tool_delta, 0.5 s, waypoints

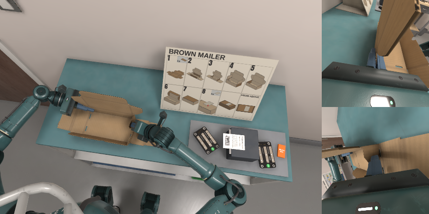R -113 905 285, -61 67 43, 69 71 -13, 0. L -306 902 362, 91 39 -16, -18 0 -98, 2. Base. Camera 938, 0 93 38, 100 0 0

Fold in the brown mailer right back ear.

R504466521493496498500 L499499500501499500498 B500500500
